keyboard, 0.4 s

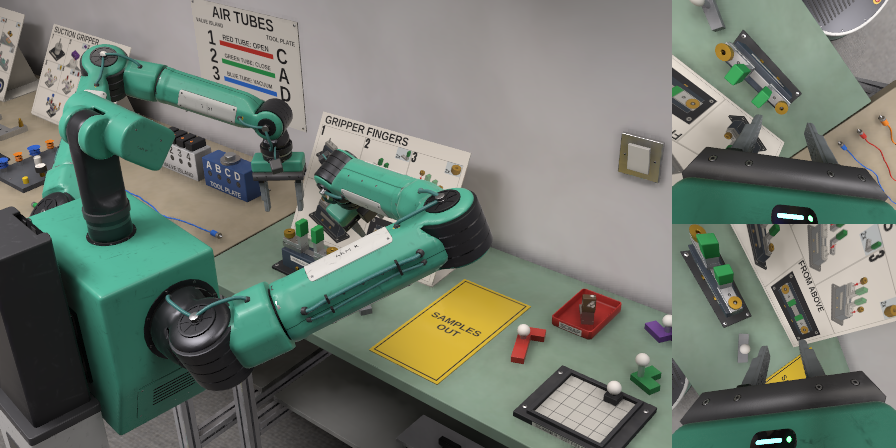R 11 937 1632, 25 81 53, 74 -51 43, 43. L -175 973 1792, 2 100 2, -99 2 12, 63. Base. Camera 1128, -3 50 87, 100 6 0

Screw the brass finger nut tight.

L> a41 r18 w20 i8 q7 l9 z7
